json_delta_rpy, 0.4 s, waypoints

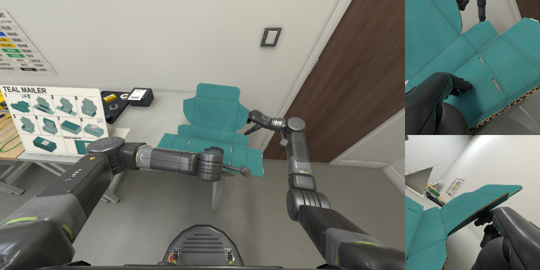R 571 -181 919, 29 67 -68, 27 62 73, 70, tips 15 -12 123, 16 103 124, 6 43 74, -10 40 66, -21 39 60. L 378 -57 865, 3 0 -100, -97 23 -3, 96, tips 15 12 123, 21 -104 125, 4 -106 125, -12 -106 121, -28 -103 103. Base. Camera 91 0 1384, 67 1 -75, 1 -100 0

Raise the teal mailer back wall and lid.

{"right": {"position": {"x": 0.7, "y": 0.2, "z": -0.2}, "rotation": {"roll": -0.1, "pitch": -0.1, "yaw": 0.0}, "grip": 0.70, "thumb": {"thumb_x": 0.1, "thumb_y": 0.1, "thumb_z": 0.0}, "index": {"index_x": 1.1, "index_y": -6.9, "index_z": 1.5}, "middle": {"middle_x": 0.0, "middle_y": 0.1, "middle_z": 0.6}, "ring": {"ring_x": 0.0, "ring_y": 0.0, "ring_z": -0.7}, "little": {"little_x": 0.2, "little_y": 0.0, "little_z": 0.1}}, "left": {"position": {"x": -2.2, "y": 0.3, "z": -6.7}, "rotation": {"roll": 0.4, "pitch": 1.8, "yaw": -0.3}, "thumb": {"thumb_x": 0.1, "thumb_y": 0.0, "thumb_z": 0.0}, "index": {"index_x": 0.0, "index_y": -2.0, "index_z": -0.1}, "middle": {"middle_x": 1.8, "middle_y": 3.0, "middle_z": 1.3}, "ring": {"ring_x": 0.2, "ring_y": 0.7, "ring_z": 0.7}, "little": {"little_x": -0.2, "little_y": -0.7, "little_z": 0.4}}, "base": {"forward": -0.1, "left": 0.0, "turn_left": 0.0}}
